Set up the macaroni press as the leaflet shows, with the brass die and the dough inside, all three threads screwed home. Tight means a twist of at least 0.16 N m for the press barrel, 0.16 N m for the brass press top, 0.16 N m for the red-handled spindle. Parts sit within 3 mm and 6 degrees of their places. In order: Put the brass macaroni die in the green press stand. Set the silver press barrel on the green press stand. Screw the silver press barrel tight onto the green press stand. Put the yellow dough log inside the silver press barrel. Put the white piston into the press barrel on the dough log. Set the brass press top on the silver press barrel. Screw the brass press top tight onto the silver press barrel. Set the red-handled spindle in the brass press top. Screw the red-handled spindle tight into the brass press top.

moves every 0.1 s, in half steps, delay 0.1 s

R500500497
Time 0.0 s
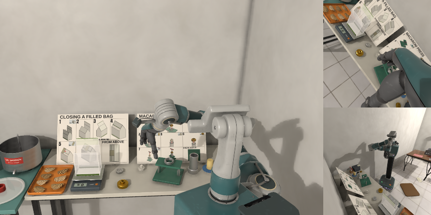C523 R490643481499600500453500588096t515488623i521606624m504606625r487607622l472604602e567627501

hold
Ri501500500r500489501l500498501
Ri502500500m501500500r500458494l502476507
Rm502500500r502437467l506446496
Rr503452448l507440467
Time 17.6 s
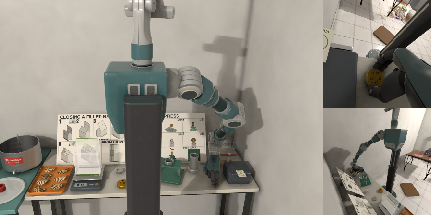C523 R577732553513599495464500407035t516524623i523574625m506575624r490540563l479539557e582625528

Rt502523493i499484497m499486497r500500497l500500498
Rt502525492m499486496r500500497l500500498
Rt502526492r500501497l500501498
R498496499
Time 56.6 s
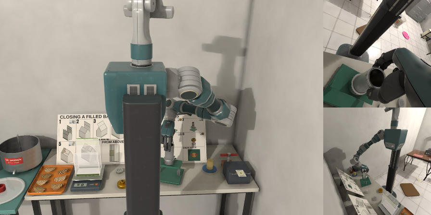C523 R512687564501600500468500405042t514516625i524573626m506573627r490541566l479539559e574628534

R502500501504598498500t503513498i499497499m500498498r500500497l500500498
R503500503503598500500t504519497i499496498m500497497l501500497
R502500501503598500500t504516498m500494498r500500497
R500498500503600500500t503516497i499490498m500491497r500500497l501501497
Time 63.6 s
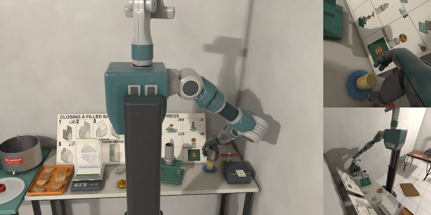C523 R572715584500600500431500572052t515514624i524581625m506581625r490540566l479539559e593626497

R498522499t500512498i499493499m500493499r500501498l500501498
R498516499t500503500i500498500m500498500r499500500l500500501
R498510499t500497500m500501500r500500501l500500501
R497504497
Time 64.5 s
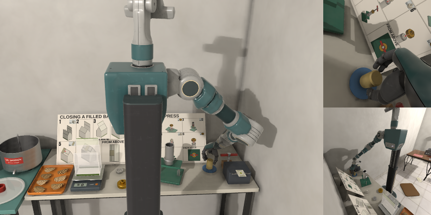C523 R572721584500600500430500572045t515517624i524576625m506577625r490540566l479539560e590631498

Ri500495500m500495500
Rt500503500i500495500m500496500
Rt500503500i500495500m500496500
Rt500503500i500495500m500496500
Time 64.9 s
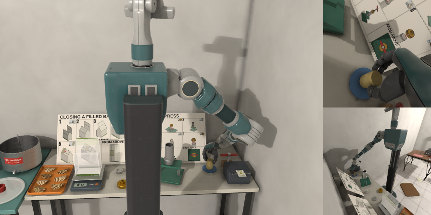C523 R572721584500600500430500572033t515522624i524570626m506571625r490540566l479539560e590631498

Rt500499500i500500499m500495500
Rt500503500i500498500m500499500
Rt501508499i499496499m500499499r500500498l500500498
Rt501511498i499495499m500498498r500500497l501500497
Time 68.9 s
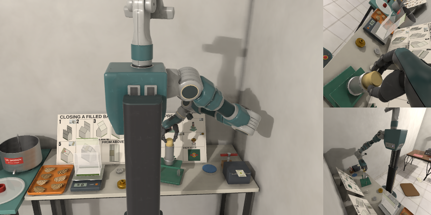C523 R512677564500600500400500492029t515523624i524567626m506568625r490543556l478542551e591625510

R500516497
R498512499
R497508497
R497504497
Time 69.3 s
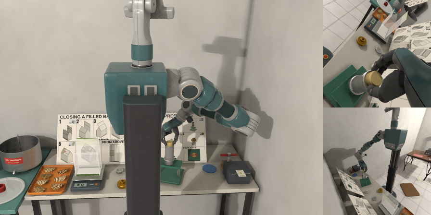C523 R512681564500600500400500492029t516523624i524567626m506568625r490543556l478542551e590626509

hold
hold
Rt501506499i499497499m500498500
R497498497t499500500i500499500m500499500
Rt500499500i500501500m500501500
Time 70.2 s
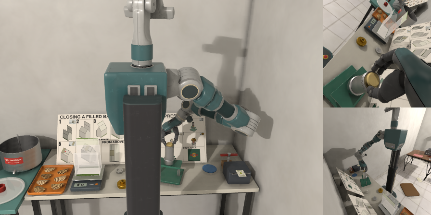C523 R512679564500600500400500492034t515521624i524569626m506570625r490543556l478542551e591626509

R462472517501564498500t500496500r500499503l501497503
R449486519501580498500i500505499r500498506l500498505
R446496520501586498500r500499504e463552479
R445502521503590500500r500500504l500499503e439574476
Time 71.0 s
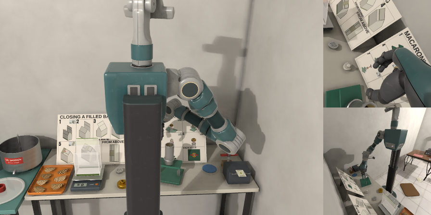C523 R494677572500600499444501583046t515516624i524578625m506577625r490541564l479539558e572646502

R446612517503588497500r500499501l500500501
R446616514501588496500r500499501e359542480
R447614515501588496500e387520524
R453602518504580495500e409506551
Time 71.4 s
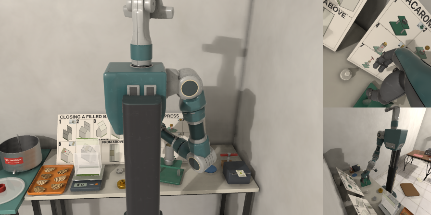C523 R483700577499600498506502600046t515516624i524578625m506577625r490540566l479539559e541660493

R460586516503568497500e408500545
R471560509501548498500
R479536503501530498500
R491516498501514498500
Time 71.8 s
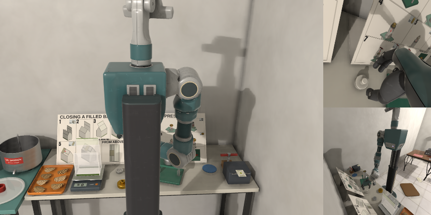C523 R475719581500600499553501585046t515516624i524578625m506577625r490540566l479539559e522661502

R497504497
hold
R498500499500500500500
R498502499t500503500i500498500m500497500
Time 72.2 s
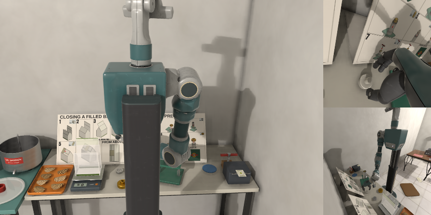C523 R474721581500600500558500581046t515516624i524578625m506577625r490540566l479539559e519660502

R500514497t500509500i500492500m500495500
R503528497t500505500i500490500m500495500
R503532497t500504500i500496500m500495500
R498524499t500504500i500497500m500495500
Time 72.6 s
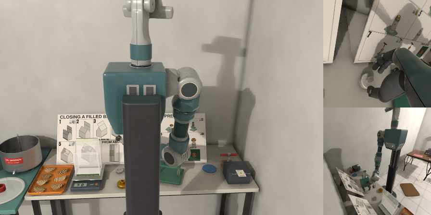C523 R474724581500600500558500581034t515522624i524571625m506573625r490540566l479539559e519660502

R498512499
R498504499502500501500t500503499i499498500m500499499
Rt500507498i499496499m500497499r500500498l500501498
Rt500501500i499500500m500499500r499500500l500501500
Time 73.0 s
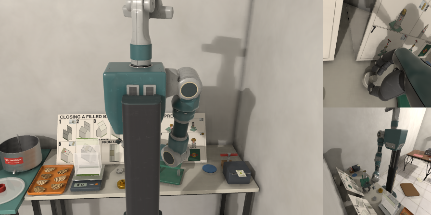C523 R474728581500600500558500581027t516526624i524568625m506568625r490540566l479539559e518660503

Rt499499501i500500501r500500501l500500501
Rt499501501i501498501m500497501r500500501
Rt500504500i501496500
Rt500505500i500494500m500495500
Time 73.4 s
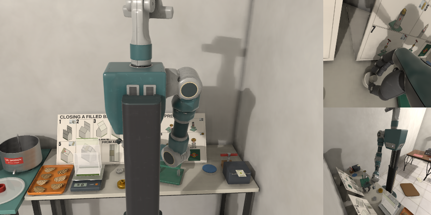C523 R474728581500600500558500581022t515528624i524565626m506565625r490540566l478539560e518660502

Rt500504500i500494500m500495500
Rt500504500i500494500m500495500
Rt500499500i500499500m500495500
Rm500495500
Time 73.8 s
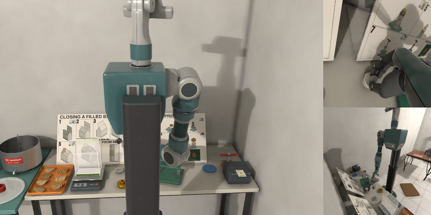C523 R474727581500600500558500581013t515532625i524561626m506559625r490540566l478539560e518660502

Ri499500499m500495500
Rm500495500
Rt500504499i500497499m500499499
Rt501510498i499494499m500498498r500500498l501500498
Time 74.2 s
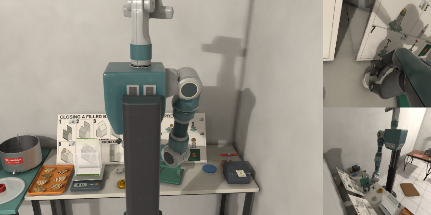C523 R474728581500600500558500581011t515530625i524561625m506553626r490540566l478539560e518660502

Rt501511498i499494499m500497498r500500497
Rt501507498r500500497l501501497
Rt501508497i499495498r500500497
Rt501510497i499494498m500496498r500500497l501500497
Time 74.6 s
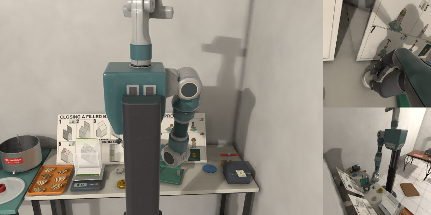C523 R474728581500600500558500581006t515534624i523559626m506553625r490540563l479539557e518660502

Rr500500497l500500498
Rt501511497i499493498m500496498r500500497l500500498
Ri499492498m499495498r500501497l500500498
hold
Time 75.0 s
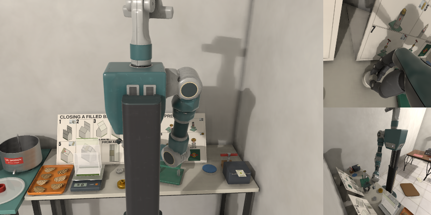C523 R474728581500600500558500581005t515535624i524558625m506552624r490540560l479540554e518660502

R498496499t501511496r500501498l500501498
R500482497t501512496i498491497m500498499
R504462495500494500500t502512496i498490496r500501498
R518432492500480500500t502512496l500501499e553504485
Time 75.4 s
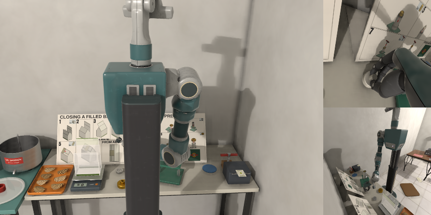C523 R474725581500600500558500581003t514536624i524558626m505550623r490541557l478541552e519660502

R533406483498464499500r499501499e587504482
R545390478498452499500t502514496i497489496m500498499r499502499e607496483
R549386476499446502500t503515495i497488496m500497499e614486490
R549384476499444502500e616476500
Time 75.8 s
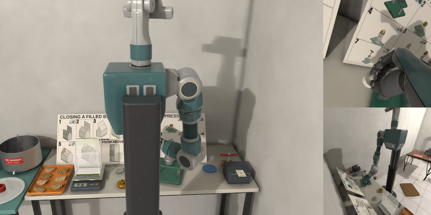C523 R482705577500600500533500594003t514536624i524558626m506550624r490543556l478541551e535661499

R548384478500444500500e613466510
R548384478500444500500e612454517
R552388476497442500500e616440521
R560406473497434500500e634418515
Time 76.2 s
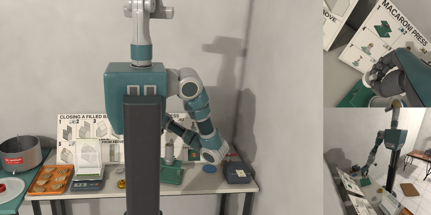C523 R493680573500600500492500600003t515536624i524558626m506549624r490543556l478542551e559654500

R569432469497426500500
R568468466499426502500
R560500470499434502500i497487494m500499499
R541518480499454502500
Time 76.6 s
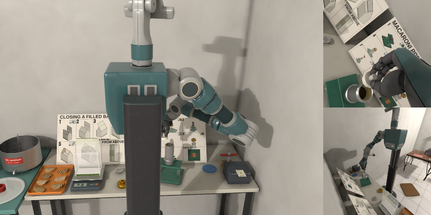C523 R508670566501600500443501582002t515536624i525558626m506549624r490543556l478542551e587633501

R521520491500476503500
R507514495499490502500
R503506497
R500502500500500500500
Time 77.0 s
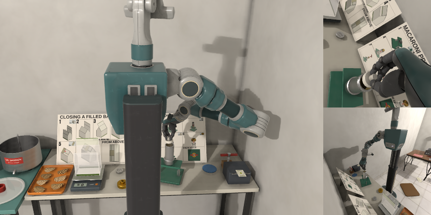C523 R512673564500600499430501572002t515536624i525558625m506550623r490543556l478542551e596622499

R498500499
R498502499
R504512501503500505500
R509524502505500512500
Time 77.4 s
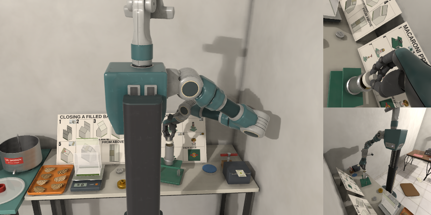C523 R512674564500600500430500572002t515536624i525558625m506550623r490543556l478542551e596622499

R508528499505500510500
R501526498t504514495i497486495m500499500
R497520497
R497516497
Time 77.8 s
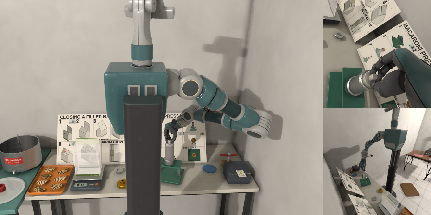C523 R514679565494600502430494572002t515537623i525558626m506550624r490543556l478542551e597620496

R497508497
hold
hold
Ri496485494m500499500
Rt503511497i496489496
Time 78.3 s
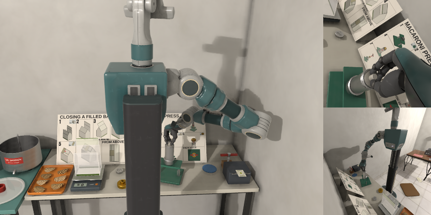C523 R513681565494600502430494572002t515536623i525558626m506550624r490543556l478542551e597621495

Rt501504499i499496499m500499500
Rt500499500i500501500m500501500
Ri501501500m500502500
Rt500498500i500501500m500503500
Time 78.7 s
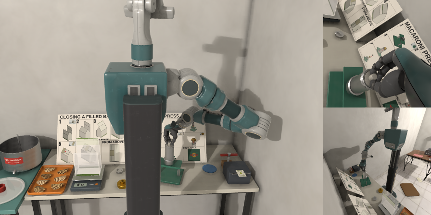C523 R513681565494600502430494572005t515535624i525560626m506550624r490543556l478542551e597621495

Rt500498500i500502500m500503500
Rt500495500i500505499m500509500r500499501l500499501
Rt500493500i499506499m500513501r500499502
Rt500495500i499504499r500498506l501498505
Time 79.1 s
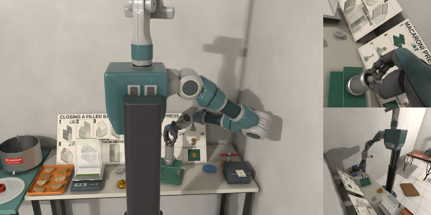C523 R513681565494600502430494572014t515531624i525564625m506557624r490543556l478541552e597621495

Ri499501500r500499504l501499504
Rt500497501m501502500r500499507l501498504
Rl501499503
Ri499500500r500499503
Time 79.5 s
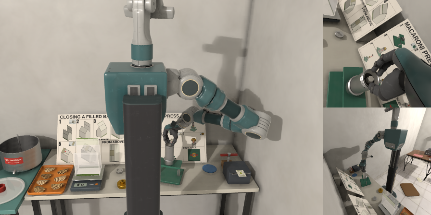C523 R513681565494600502430494572022t515529624i524566625m506565625r490541563l479539557e597621495

Rr500500502
Rl500501501
R498498499t501494501i500503500m500504500
R498482499t501487501i500509500m500509501l500500501
R490466497t500483500i500513500m500514500l500500501
R455464485500494500500t500484499i500516500m500516500
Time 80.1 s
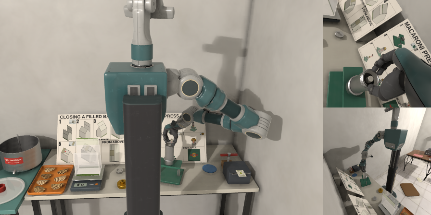C523 R514680565494600502430495572032t516523625i524570625m507570625r490541566l479539559e597621496

R419478475498488499500t500486499i500516500m500516500
R398518468500484497500
R395558465500482497500i500505500
R398582465498482496500
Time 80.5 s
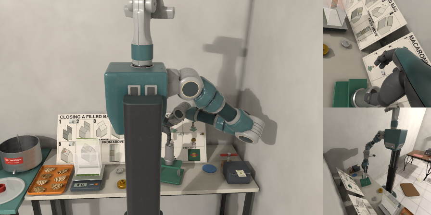C523 R500676561495600502425495566070t515504624i524589625m507589625r490541566l478539560e590631499

R404590468500484497500
R405592466500486497500
R405592466500486497500
R405590466500484497500
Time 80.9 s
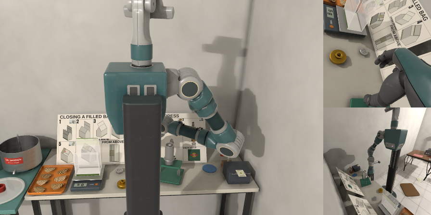C523 R479695554497600500418498557072t515503624i524591625m507590625r490541566l478539560e572646499

R407588467501484498500
R417582471501486498500
R429570476500488500500
R449550483500492500500
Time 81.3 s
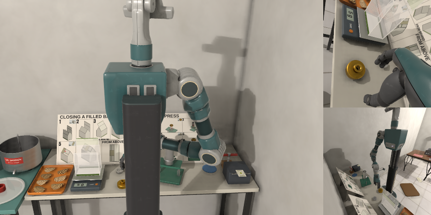C523 R460714547500600500412500547072t515503624i524591625m507591625r490541566l478539560e555655499

R471532488500496500500
R487514494
hold
hold
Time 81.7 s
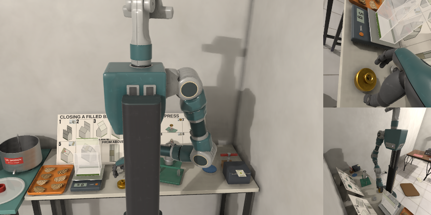C523 R452722545500600500410500544072t515503624i524591625m507591625r490541566l478539560e548658500

R498500499
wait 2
R497516495t500502500i500498500m500498500
R494530492501498498500
R492534493
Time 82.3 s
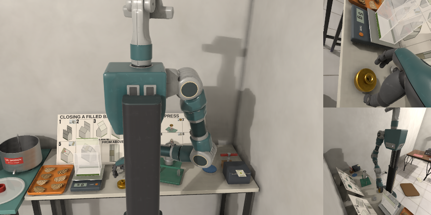C523 R452723545500600500410500544072t515503624i524590625m507590625r490541566l478539560e547658500

R494530495
R497526497
R498520496
hold
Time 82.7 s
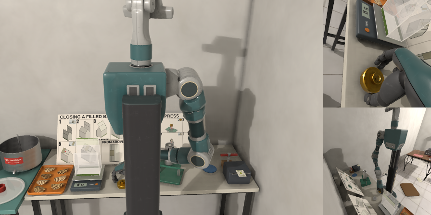C523 R451729544500600500410500543069t515505624i524589625m507589625r490541566l478539560e545659499

hold
R498500499
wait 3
Rt500507500i500495500m500495500
hold
Ri500495500m500495500
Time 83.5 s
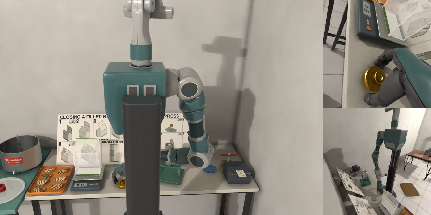C523 R451731544500600500410500543066t515506624i524587625m507587625r490541566l478539560e544659499

Rt499505500i500495500m500495500
Rt499500500i500495500m500495500
Ri500495500m500495500
Rt500502500i500499500m500499500
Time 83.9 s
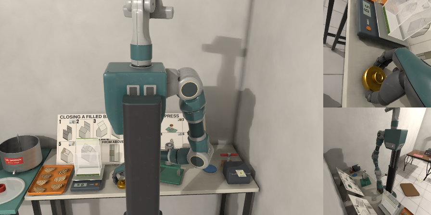C523 R451731544500600500410500543055t515511624i524581625m507581625r490541566l478539560e544659499

Rt501514500i500496500m500496499r500500498l501500499
Rt502526497i499492499m499491498r500500497l501500497
Rt502531494i499487498m499487496r500500497
Ri499486498m499486496r500500497l501500497
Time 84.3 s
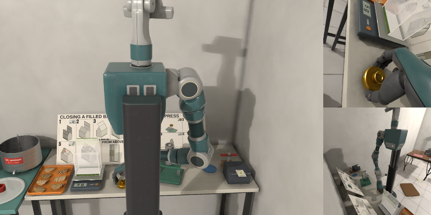C523 R451731544500600500410500543053t515512624i524580626m507581625r490541565l479539559e544659499

Rt502530493i499484497m500484496r500500497
Rr500500497l501500498
Rr500500497l500500498
hold
R500490500t501530493i498485498r500501497l500501498
